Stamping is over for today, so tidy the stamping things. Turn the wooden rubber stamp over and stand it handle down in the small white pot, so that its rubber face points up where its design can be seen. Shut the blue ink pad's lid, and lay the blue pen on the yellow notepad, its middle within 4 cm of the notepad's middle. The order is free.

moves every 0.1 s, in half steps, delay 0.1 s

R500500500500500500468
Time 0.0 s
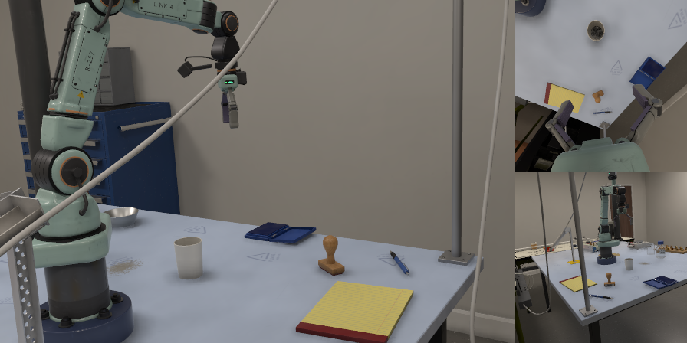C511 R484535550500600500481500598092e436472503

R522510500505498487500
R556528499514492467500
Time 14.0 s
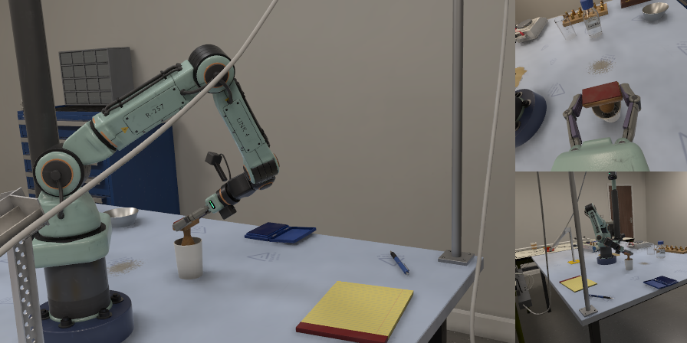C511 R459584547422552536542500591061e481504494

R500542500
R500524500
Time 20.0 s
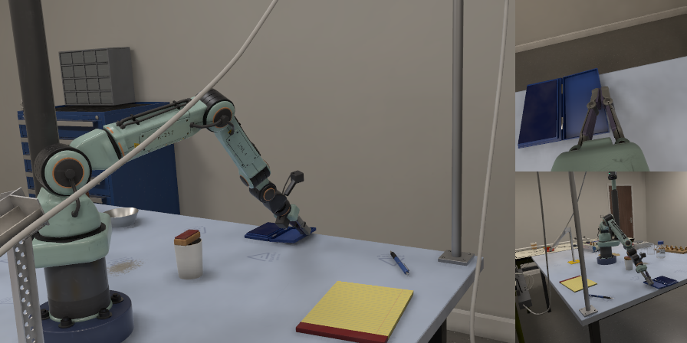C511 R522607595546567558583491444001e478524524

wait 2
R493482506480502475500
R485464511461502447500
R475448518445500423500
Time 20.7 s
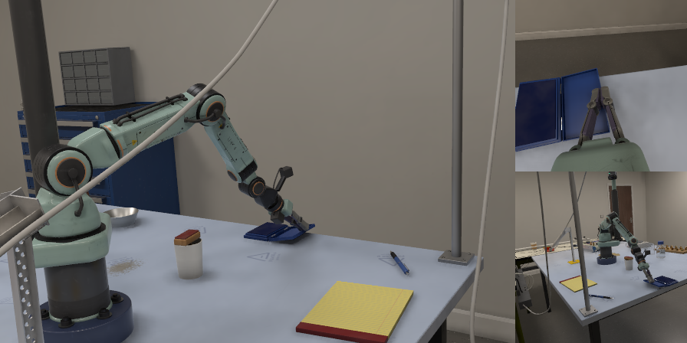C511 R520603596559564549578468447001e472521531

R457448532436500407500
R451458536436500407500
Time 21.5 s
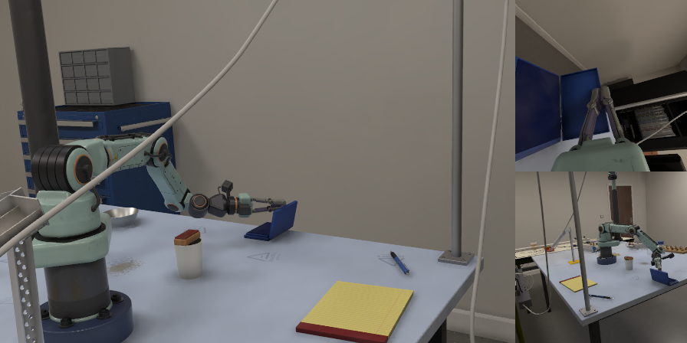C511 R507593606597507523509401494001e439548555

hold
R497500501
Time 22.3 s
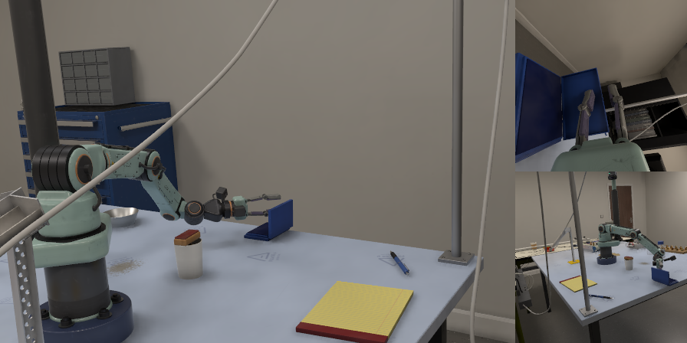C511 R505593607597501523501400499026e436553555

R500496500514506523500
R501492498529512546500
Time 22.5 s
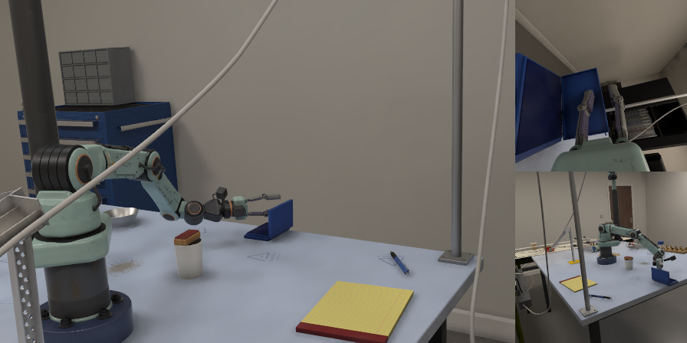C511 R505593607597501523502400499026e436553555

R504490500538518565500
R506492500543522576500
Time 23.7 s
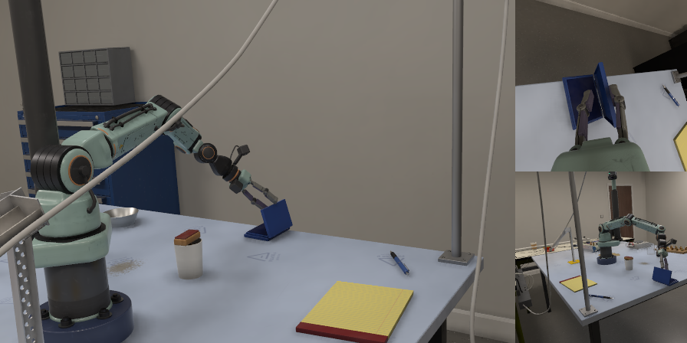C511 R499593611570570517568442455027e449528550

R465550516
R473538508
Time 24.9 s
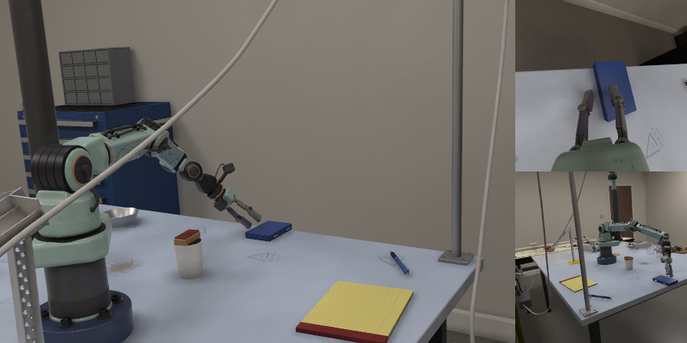C511 R489604616569570517569443456026e441539554

R572428482511498509500
R610408458518496514500
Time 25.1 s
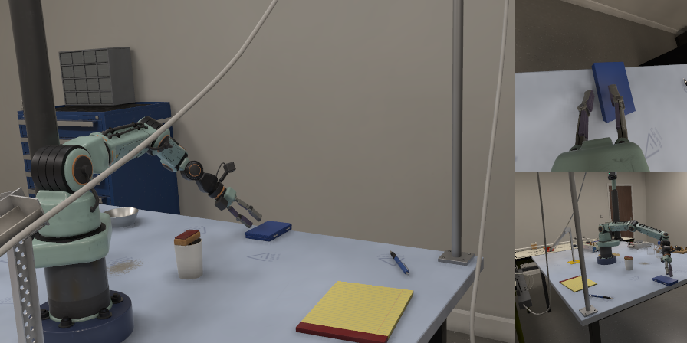C511 R491602615568571518570444455026e442538554

R627414437521494517500
R634430414523492518500
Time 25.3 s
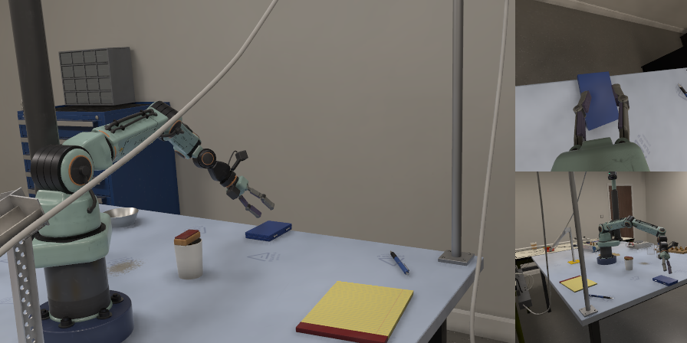C511 R500595613565572522572449453042e449530550

R636446400521492517500
R634460388521492517500
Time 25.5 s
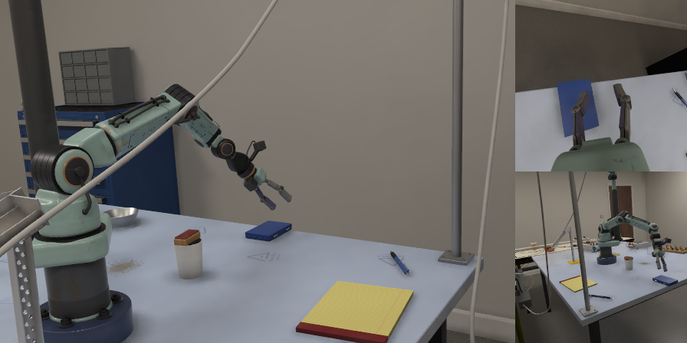C511 R510590606561574527576455452042e459522542

R633470381519494516500
R632478377520494515500
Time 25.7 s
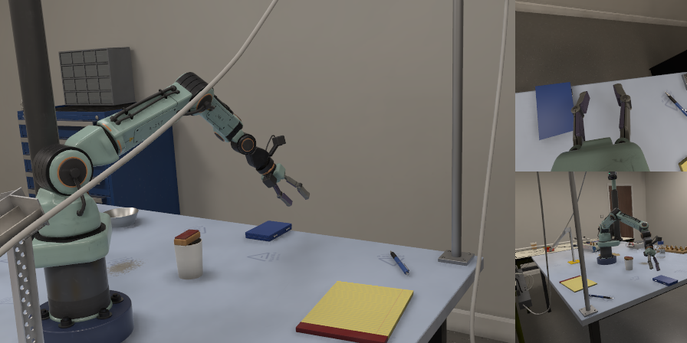C511 R521587598557575533578461451042e468516533

R629484374518494514500
R626492370518494514500
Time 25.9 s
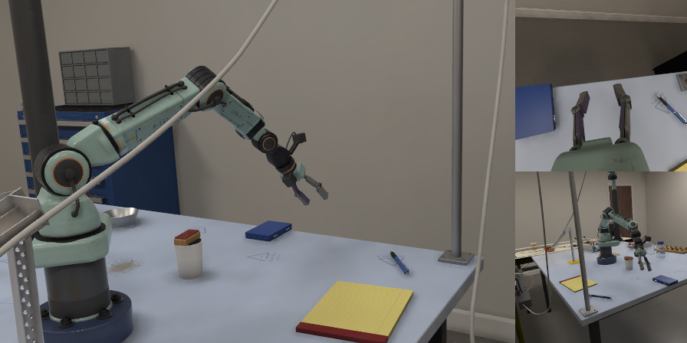C511 R531585589554576537581467451042e474514523

R625498368520494515500
R621506363519494516500
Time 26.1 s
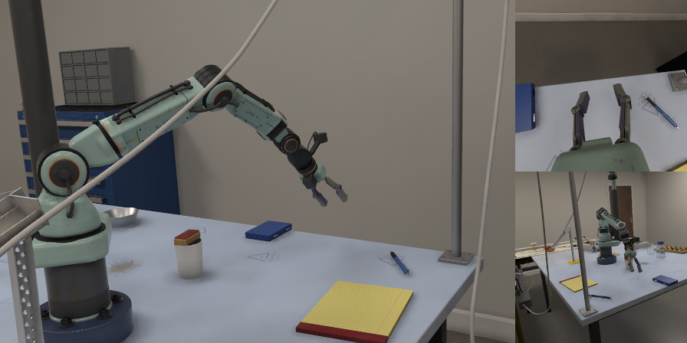C511 R541585579550576541583473451042e479513514

R616516359521492517500
R607526356523492518500
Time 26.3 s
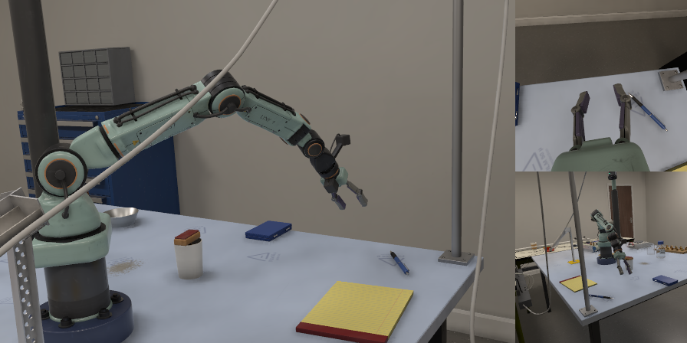C511 R550585569546576546584479451042e483515506

R595538357525492519500
R568546376523492518500
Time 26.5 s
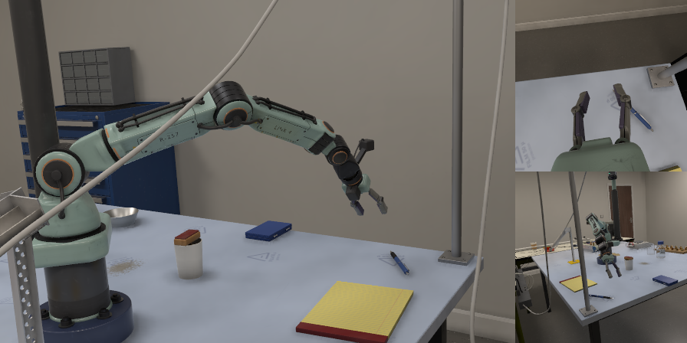C511 R559587558541575552586486451042e487520498

R541550400520494515500
R516542433515496511500
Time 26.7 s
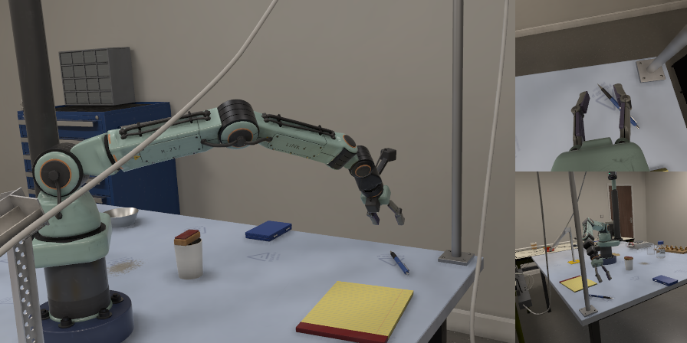C511 R564591549536574557588494453042e489527492

R504532458
R500518478505498504500
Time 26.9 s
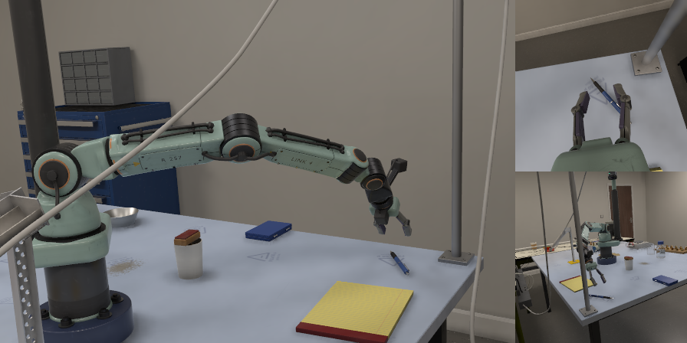C511 R565594544533572560588498453042e490533489

hold
hold
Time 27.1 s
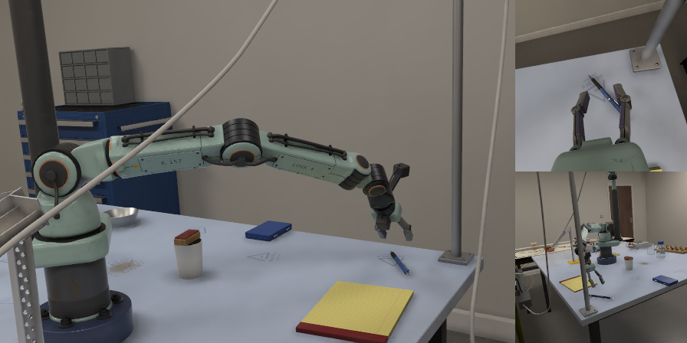C511 R565595542532572561589500454042e491535487

hold
hold
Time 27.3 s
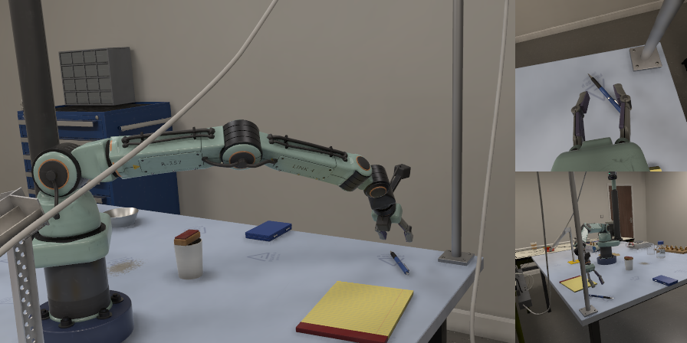C511 R565596542532572562589500454042e491535487

R506534507500498500500
R513564512500496500500
R513580512
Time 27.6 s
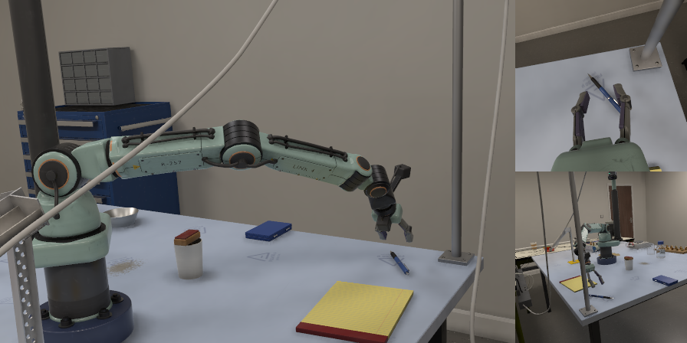C511 R566596542532572562589500454042e491536487

R508572507
R503548503
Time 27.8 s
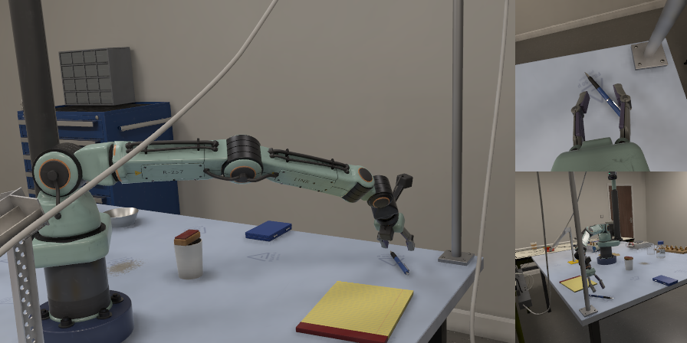C511 R567602543531572562589500455042e491544491

hold
hold
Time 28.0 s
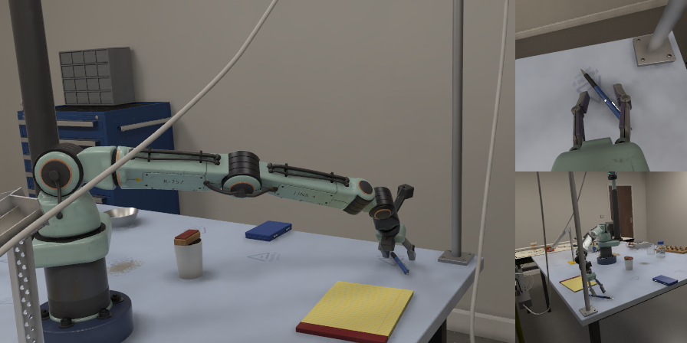C511 R567607543530572562590500456042e490550494

hold
hold
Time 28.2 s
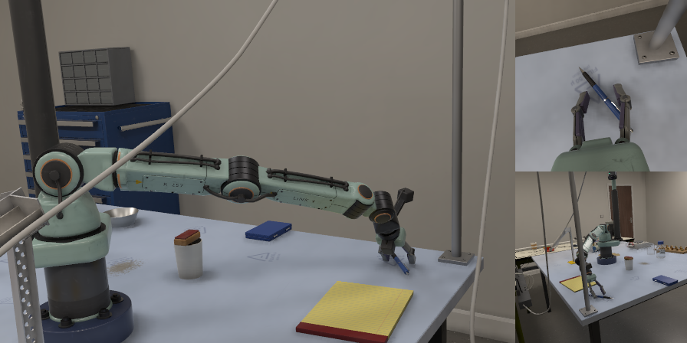C511 R567608543531572562590500456042e489551495

R500500500500498500460
R500500500500498500460
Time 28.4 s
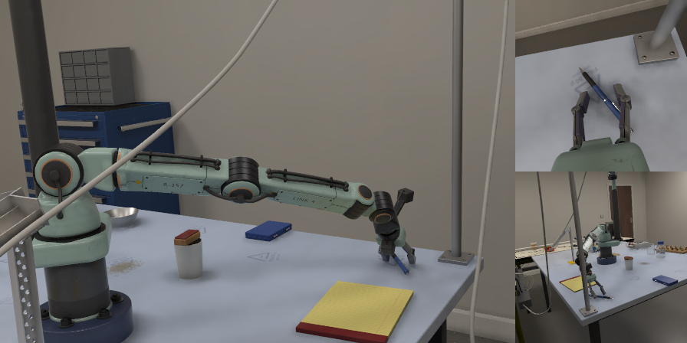C511 R567608543531572562590500456042e489552495

R500500500500500500460
R500500500
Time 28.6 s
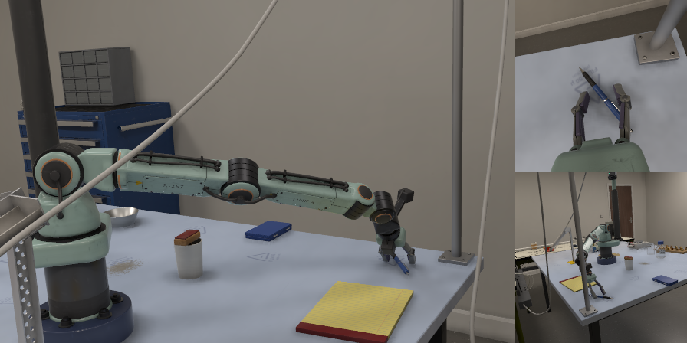C511 R567608543530572562590500456038e489552495

R500500500500500500469
hold
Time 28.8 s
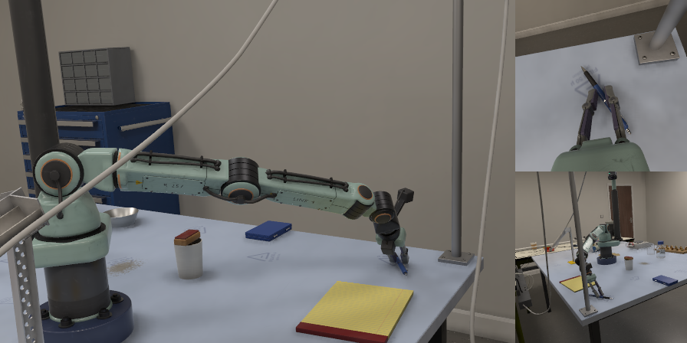C511 R567608543531572562590500456010e489552495

hold
hold
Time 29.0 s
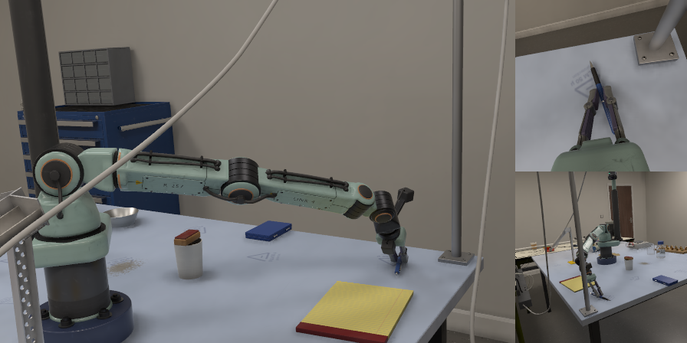C511 R567608543530572562590500456009e489552495

hold
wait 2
R487472464496482500500
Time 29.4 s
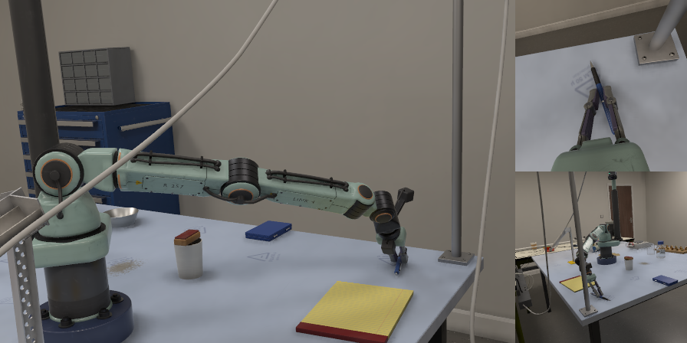C511 R567608543530572562590500456009e489552495

R473444428490464503500
R454430386488448502500
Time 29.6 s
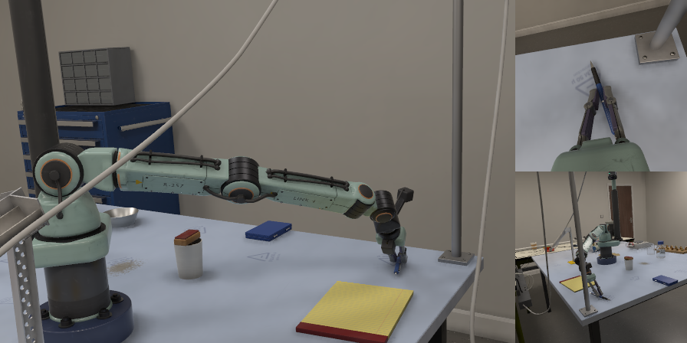C511 R566607542528573563591500460009e489552494

R437440364490440503500
R422460352494440504500
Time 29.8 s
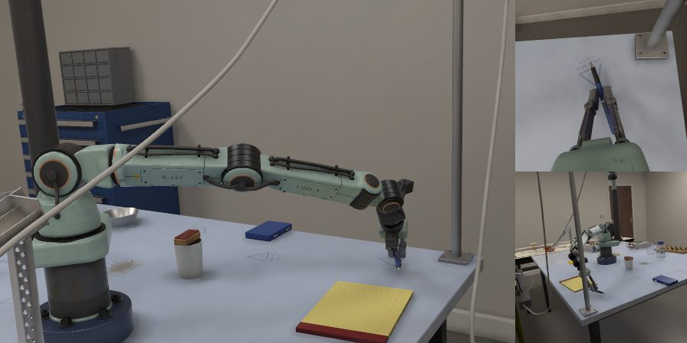C511 R563601533519575564596499472009e491545488

R414474346498440504500
R409490346501440503500
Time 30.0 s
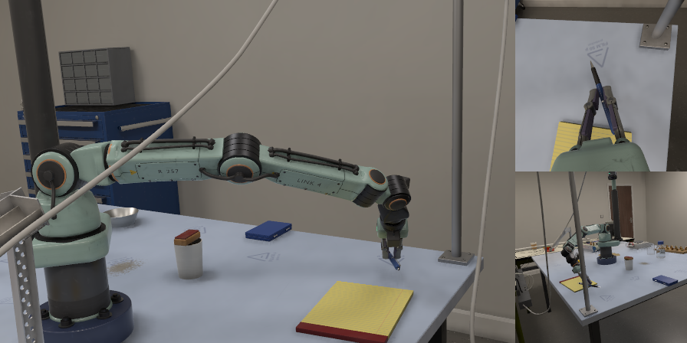C511 R558598522509576565599499488009e491540479

R406502349506438502500
R405526357507440503500e480538427
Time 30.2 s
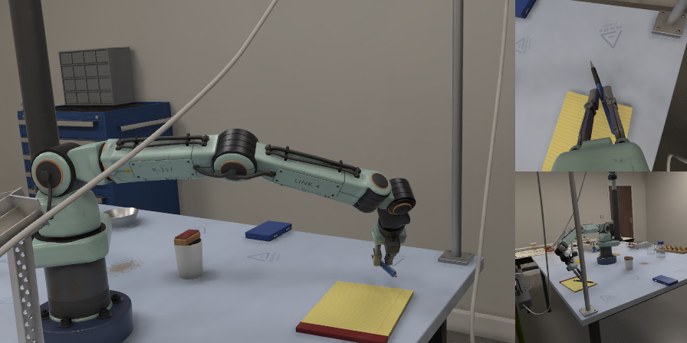C511 R551597510498576565600499503009e489537471

R408546372509442504500
R430556407507458503500
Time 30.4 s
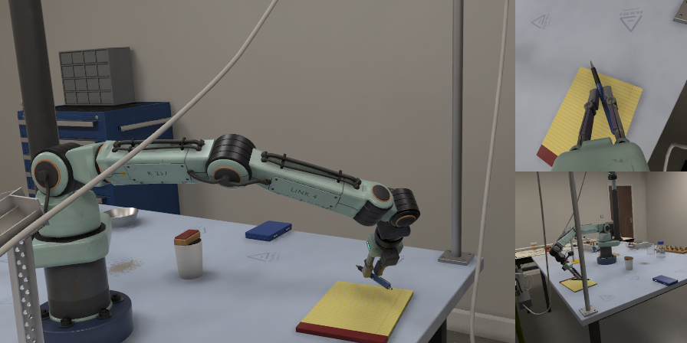C511 R544599499488574566598500519009e488538465

R454552442
R478536476502488501500
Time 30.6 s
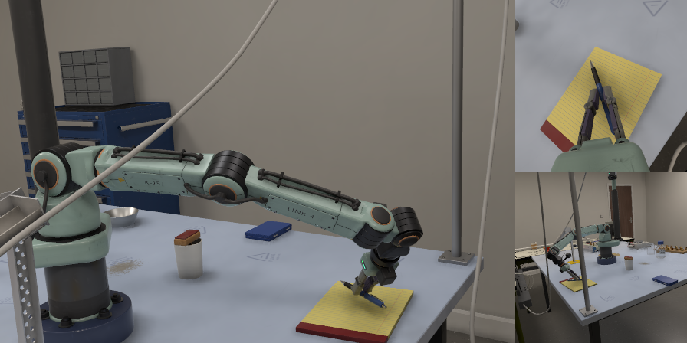C511 R539603492479573566595500530009e487543461

hold
hold
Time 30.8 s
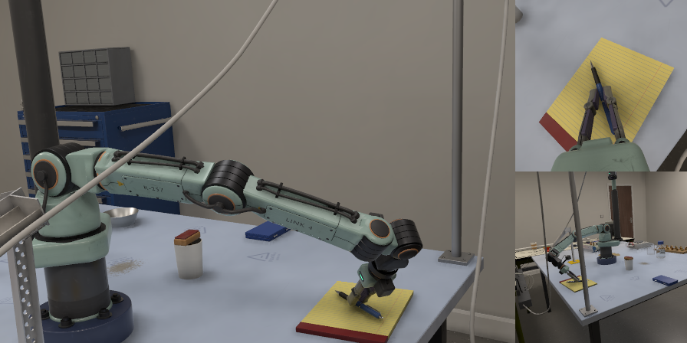C511 R537606490477572565594500533009e486547461

hold
hold
R500500500
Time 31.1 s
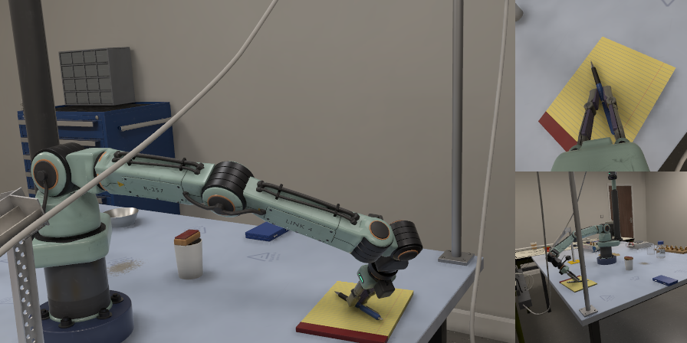C511 R537606490477572565594500533009e486547461

hold
hold
hold
R500500500
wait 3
R500500500500500500521
hold
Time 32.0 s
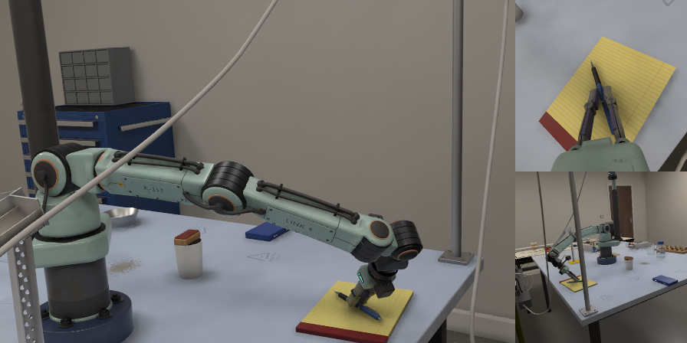C511 R537606490477572565594500533009e486547461

hold
hold
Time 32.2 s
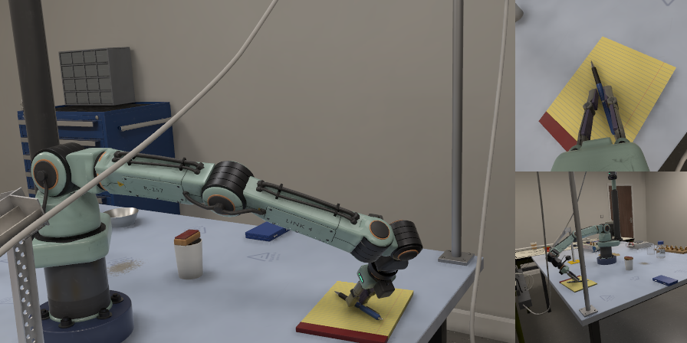C511 R537606490477572565594500533017e486547461

hold
hold
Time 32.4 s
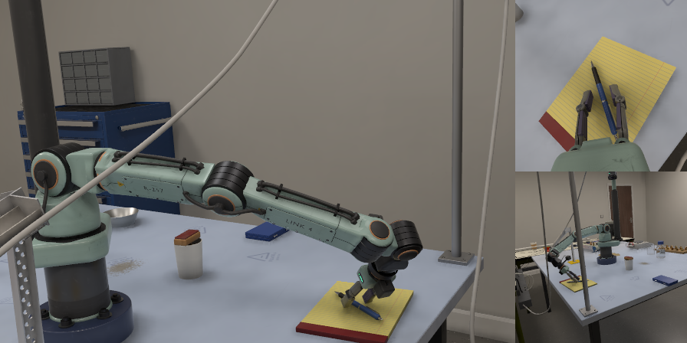C511 R537606490477572565594500533030e486547461

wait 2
R503474499
R504446500500500500540
R511414500500500500540
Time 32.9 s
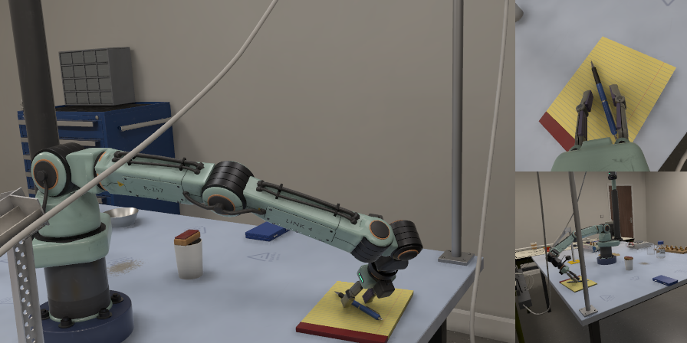C511 R537606490477572565594500533030e486547461

R515396500498500499540
R522384500498500499540
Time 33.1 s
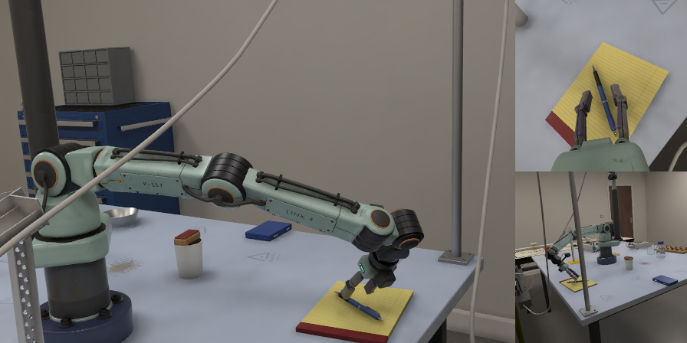C511 R538600490477572565594500533039e486543460

R523384501496500498536
R519412501
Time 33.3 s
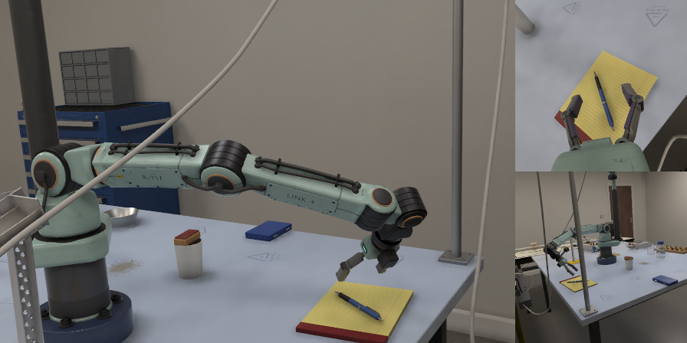C511 R539591490477573565594500533076e486538460

hold
hold
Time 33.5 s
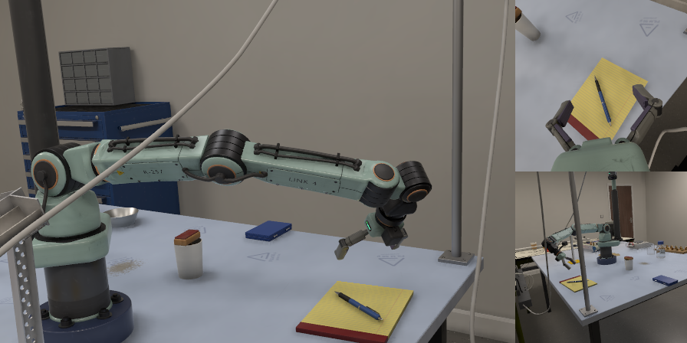C511 R541583490478574564594500533092e486535461

hold
hold
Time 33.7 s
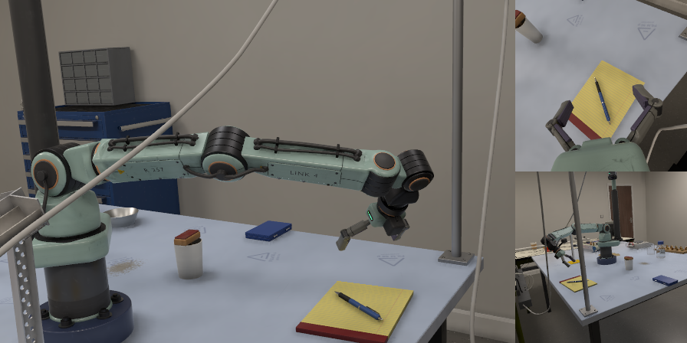C511 R542581490478574564594500533092e487534462

hold
R500500500
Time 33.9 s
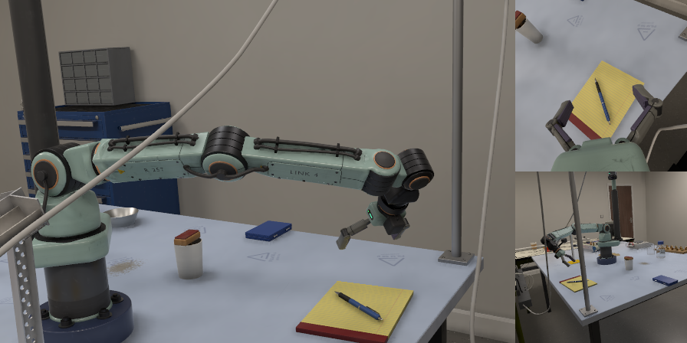C511 R542580490478574564594500533092e487534462

hold
hold
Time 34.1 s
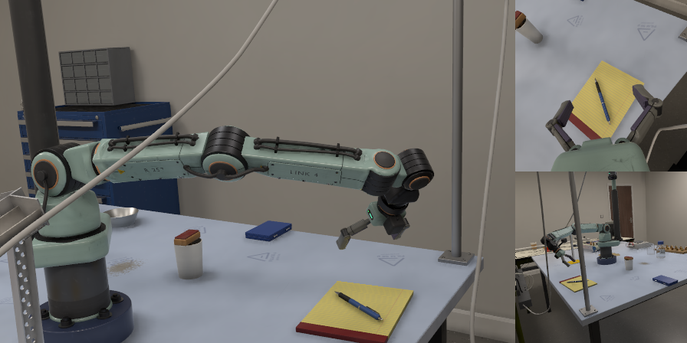C511 R542580490478574564594500533092e487534462

hold
hold
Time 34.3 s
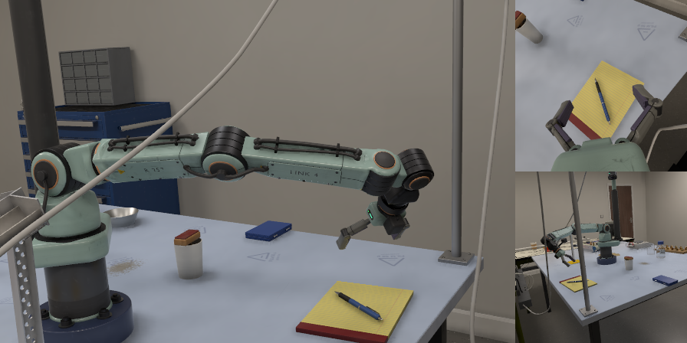C511 R542580490478574564594500533092e487534462

hold
hold
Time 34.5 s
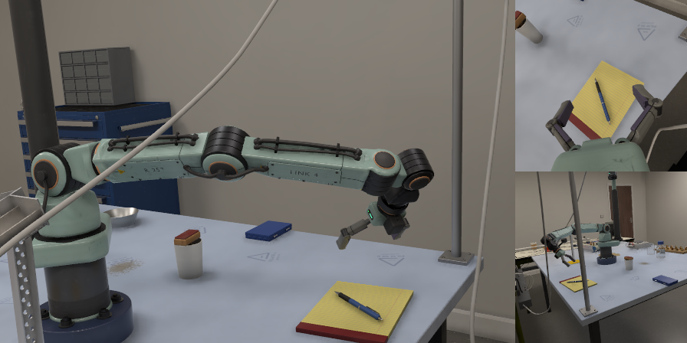C511 R542580490478574564594500533092e487534462

done
